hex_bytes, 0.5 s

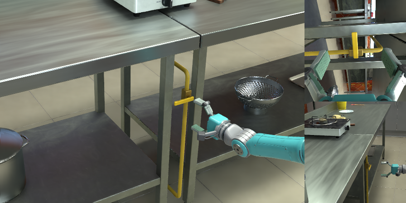R 175 939 1519, -66 0 75, 2 -100 2, 96. Camera 1546, 1 51 86, 100 -3 0

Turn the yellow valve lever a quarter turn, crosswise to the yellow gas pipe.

8177FE7C3800801800006
